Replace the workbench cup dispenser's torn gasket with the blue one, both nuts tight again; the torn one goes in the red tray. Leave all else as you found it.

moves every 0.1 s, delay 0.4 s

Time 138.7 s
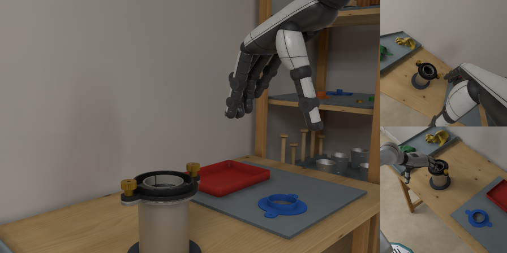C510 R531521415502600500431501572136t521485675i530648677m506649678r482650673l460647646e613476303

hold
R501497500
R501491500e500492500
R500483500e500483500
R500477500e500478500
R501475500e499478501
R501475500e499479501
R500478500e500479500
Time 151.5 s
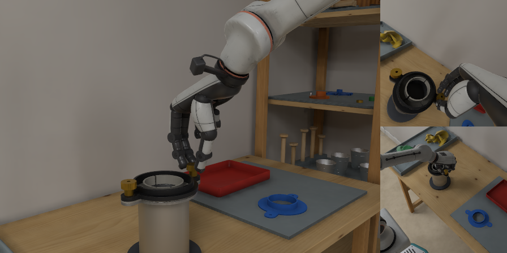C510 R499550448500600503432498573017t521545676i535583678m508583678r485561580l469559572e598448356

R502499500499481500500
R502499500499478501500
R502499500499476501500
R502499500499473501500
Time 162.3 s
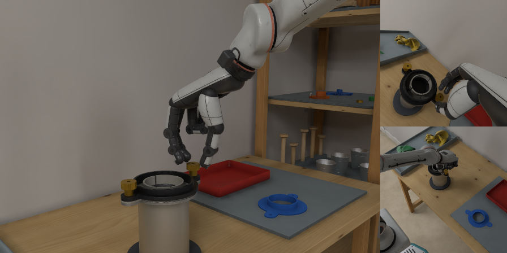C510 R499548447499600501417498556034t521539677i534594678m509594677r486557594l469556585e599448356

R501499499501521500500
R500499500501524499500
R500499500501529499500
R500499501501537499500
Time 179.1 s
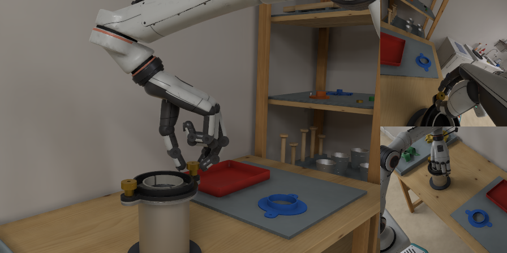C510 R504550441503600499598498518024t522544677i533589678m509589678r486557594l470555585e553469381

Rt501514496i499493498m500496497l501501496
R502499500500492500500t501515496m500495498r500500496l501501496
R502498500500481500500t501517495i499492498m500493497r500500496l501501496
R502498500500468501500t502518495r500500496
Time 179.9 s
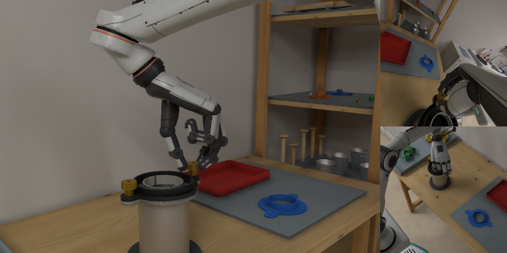C510 R505550442503600499594497535019t521546676i534587678m509586677r486557588l470557579e554467379

R503497500501453501500m500491496l500501497
R503497501501454501500r499502498l500501498
R503497501500455502500
R503497501500455502500
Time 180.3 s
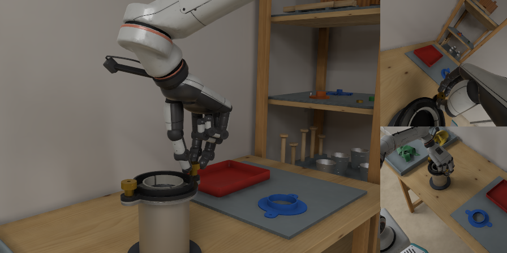C510 R504550445504600501549498587016t522547676i534585678m508584677r486558582l470558575e570456368

R502498501501462502500r500502499
R502498501501469502500
R502498501500475501500
R501498501500480501500
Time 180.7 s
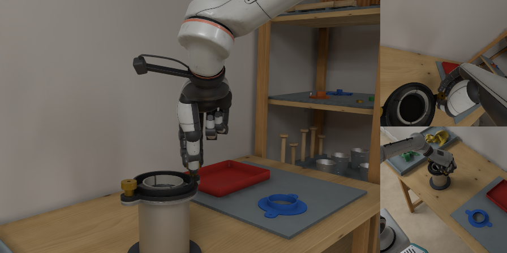C510 R502550447502600502482499598017t522547676i534586678m508585677r486560580l469559572e590449360

R501498501500482501500
R501498501500483502500
R501498501500483501500
R501499501500483501500
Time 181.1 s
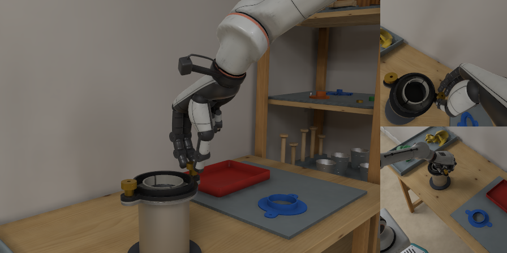C510 R500550448501600503441499581017t522547676i534586678m508585677r486561579l469559572e598448356

R500499502499483501500
R501498502499483501500
R500498502499482501500
R500498501499479501500
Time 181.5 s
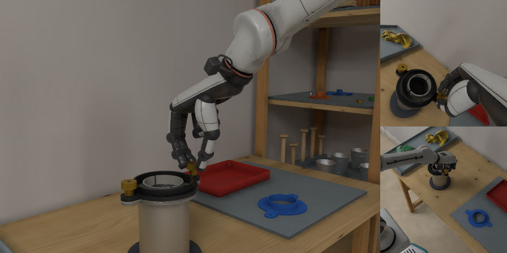C510 R499550447500600503422498562017t522547676i534586678m508585677r486561579l469559572e599448355

R500498501499476501500
R500498501499474501500
R500498502499469501500t500523492i498489496
R499498502499464500500
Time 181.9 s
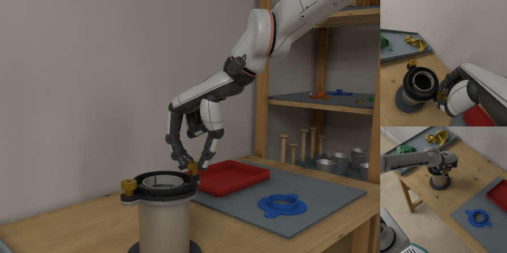C510 R498550447499600503408498539017t523547676i534586678m508585677r486561579l469559572e597449358

R499498501499458500500
R499499501498454500500
R499499501498452500500
R499498500498452499500
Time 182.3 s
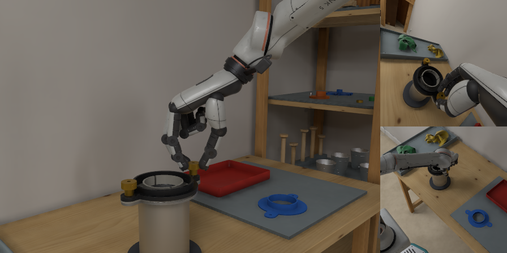C510 R497550446498600502400498497017t522547676i534586678m508585677r486561579l469559572e592450366

R499498500498459499500
R499499500497468499500t499520494i498490497m500491497
R499498499498481499500t500508498i499496499m500496499
R499497499t500499500i500501500m500501500
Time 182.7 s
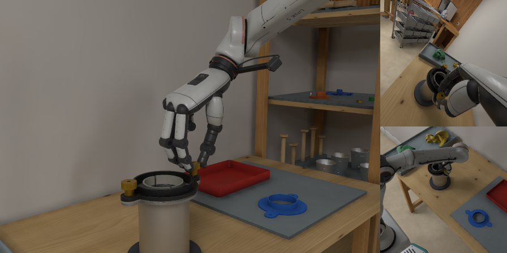C510 R496550443496600502424498435017t522547676i534586678m508585677r486561579l469559572e582456383

R500495499499508499500t500499500
R501493499499521499500t500499500i500502500m500502500
R501492498499534500500t499499500i500502500m500502500
R502494498500544500500t500496500i500504500m500505500r500500501l500500501
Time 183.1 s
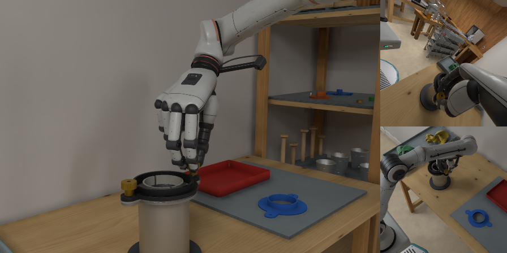C510 R496550441496600499456498410019t523546677i534587678m508585678r486561579l469559572e573465394

R502496498500549500500t499495499i500504500m500506500r500499502l500499502
R502497498501548501500t499496500i500504500r500497508l501497507
R502498498501544502500r500498505l500498505
R502498498502540502500m501501500r500498509l501498507
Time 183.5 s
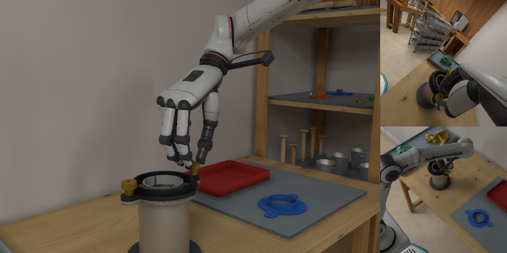C510 R495548443498600499426498432024t522543677i534589678m508588677r486561579l469559572e577460389

R501499498502534501500r500499507l501499506
R501499499502529501500r500499506l501499504
R501499499502526500500l500500502
R501498498501524500500i499500500l500500501
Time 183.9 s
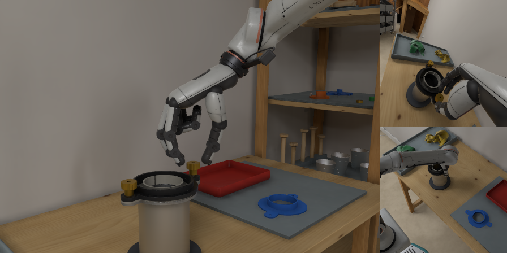C510 R496547446498600499400498494034t521538677i534594678m508593678r486559586l469557578e589451371

R500498498501521500500
R500499499501519500500
R501499499501518500500
R501499499501518499500
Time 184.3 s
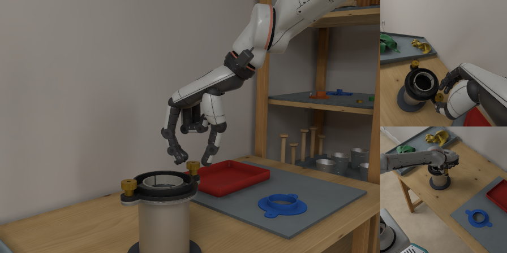C510 R498547447498600501407498537034t521538677i534594678m509594678r486557593l470555584e596449360

R501499499501518499500
R500499500501517499500
R500500500500518499500
R500500500500520499500
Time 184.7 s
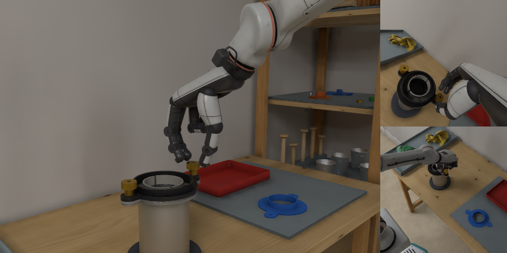C510 R499547448498600502422498562034t521538677i533594678m509594678r486557593l470555584e599448355

R501500500501524499500
R501499500501527499500
R500499500501534499500
R500499501501541499500
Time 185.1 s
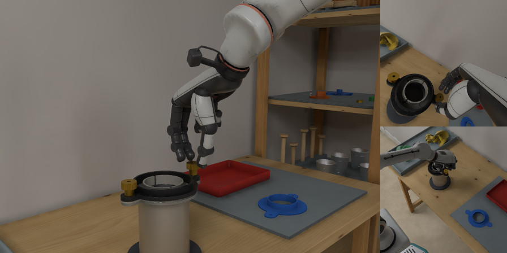C510 R500547448499600502441498581034t521538677i533594678m509594678r486557594l470555584e599448355

R499500501501545499500
R500500501500546498500
R500501500499547498500
R500503500499548498500
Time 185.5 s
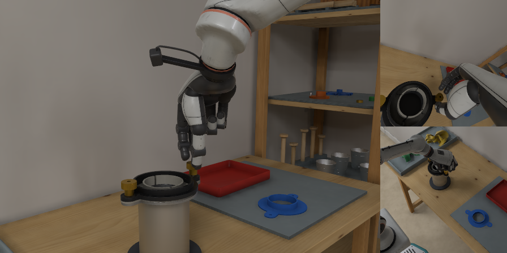C510 R502547447500600502483498599034t521538677i533594678m509594678r486557594l470555584e595449357

R500505501500551498500
R500507501499552498500
R501507500499548499500t500505500i500496500m500496500
R501505500499538499500t500506500
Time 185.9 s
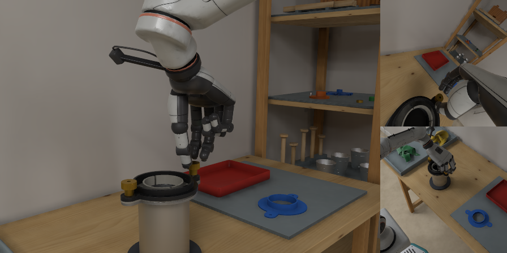C510 R504547446501600502550498587034t521538677i533594678m509594678r486557594l470555584e577453365

R502502500499526499500t500505500i500495500m500496500
R502501500499513500500t500505500i500495500m500496500
Rt500500499i500495500m500496500
Ri500495500m500495500
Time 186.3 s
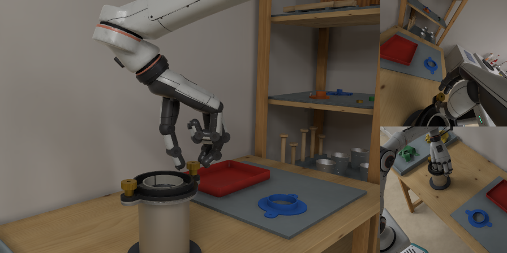C510 R505549442502600500595498532029t521541677i533592678m509591678r486557594l470555584e557464377

Rt500504499i500499500m500499500
Rt501515497i499496498m499496498r500500498l501500498
Rt502524494i499492497m499492496r500500496l501501496
R501500499500496500500t503527492i498490496m499490495r500500496
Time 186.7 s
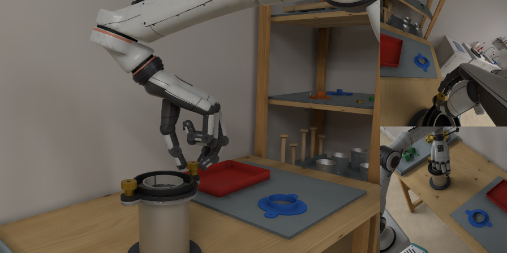C510 R505549442503600499599498516023t521543677i533586678m509587678r486557594l470555584e553469382

R502499499500486500500t502525492m500490495r500500496l501501496
R503499500500474500500i498489496m500489495r500500496l501501497
R503499500500461500500m500489496r500500496l500501497
R503498500500453500500r499501496l500501497
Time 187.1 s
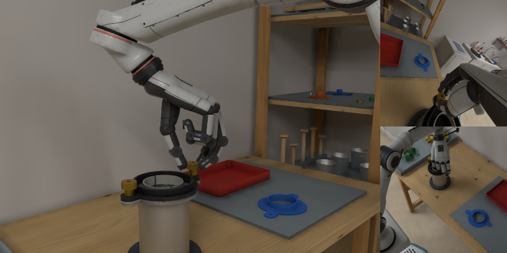C510 R504550442503600499599498517019t521546676i534585678m509586678r486557590l470556581e553469382

R503498500501451500500
R503499500501452501500i498489497r500501496l500501497
R502499500501453501500
R502499500501454501500r500501497l500501497
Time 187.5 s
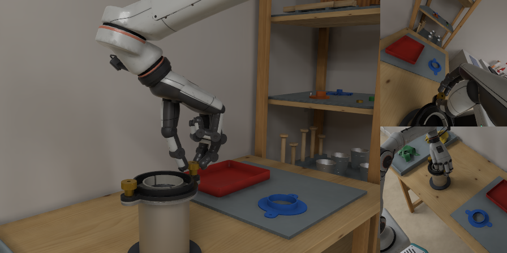C510 R505550444503600499581498558018t522546676i534585677m509586677r486557586l470557577e559463375

R502499500501454501500
R502499500501454502500r499502499
R502499500501459502500
R502499501500466502500
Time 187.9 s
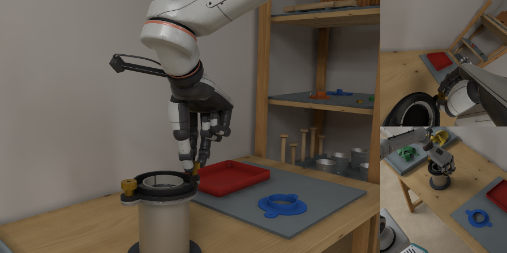C510 R503550446503600501524498597018t522546677i533585678m509586677r486558581l469559574e578452364

R501500501500472501500r500502499
R501500501501477502500
R501500501501480502500
R500500501500482501500
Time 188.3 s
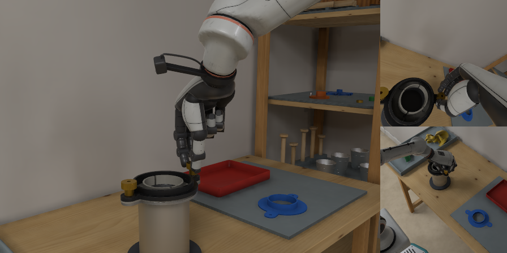C510 R501550448502600502461499592018t522547676i534585678m509586678r486560580l469559572e595449357

R500500501500483501500
R500500501500483501500
R500500501500483501500
R500500500499483501500
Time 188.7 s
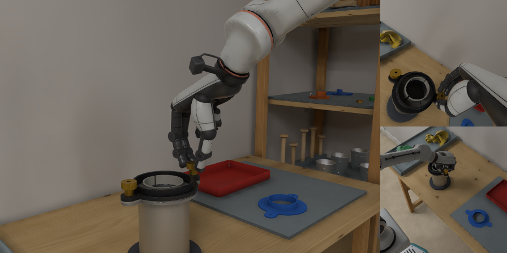C510 R500550448500600503433498574018t522546677i534585678m509586677r486561579l469559572e599448355

R500500500499482501500
R500500500499480501500
R500500500500477501500t500525491
R500500501500475501500
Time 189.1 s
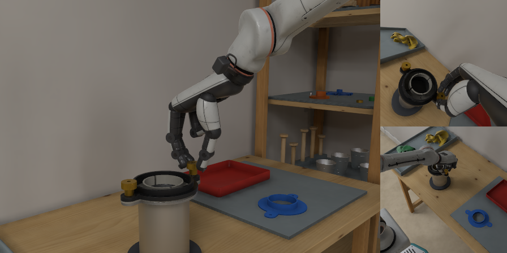C510 R498550447500600503416498554018t522546677i534585678m509586677r486561579l469559572e598448356

R500500500499471501500
R500500500499466500500
R499500500499461500500
R499500500498456500500
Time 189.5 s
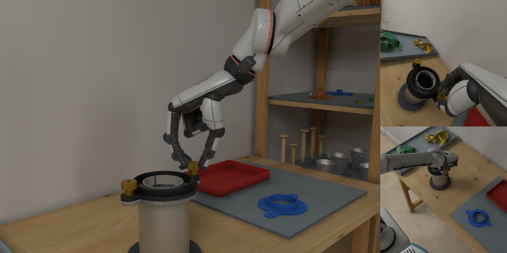C510 R497550446498600503403498525018t522546676i534585678m509586677r486561579l469559572e596449360

R499500500498452500500
R499500500498452500500
R499500499498457499500
R499500499498465498500
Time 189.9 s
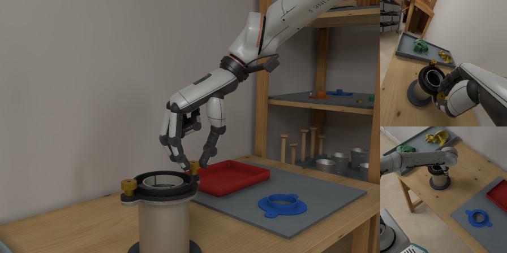C510 R496549444497600502404498472018t521546676i533585678m509586677r486561579l469559572e589451372

R499500499498476498500t500514496i499494498m500495498
R500499498498489499500t500501500i500499500m500499500
R500498498499502499500t500499500i500501500m500501500
R500496498499515499500t499499500i500502500m500502500
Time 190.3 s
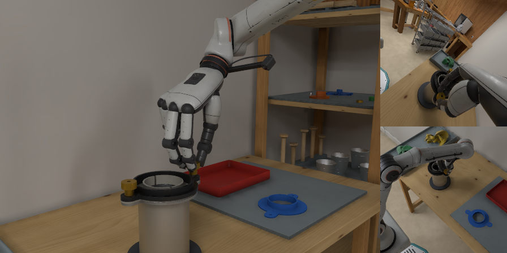C510 R496549442496600500442498418018t521546676i534585678m509585677r486561579l469559572e577460390

R501494499500528500500t500499500i500502500m500503500
R502494499500540500500t500499499i500503500m500503500
R502495499501548500500t500496499i500506500m500506500r500499502l500499502
R502497499501549501500i500506500r500500505l501497508
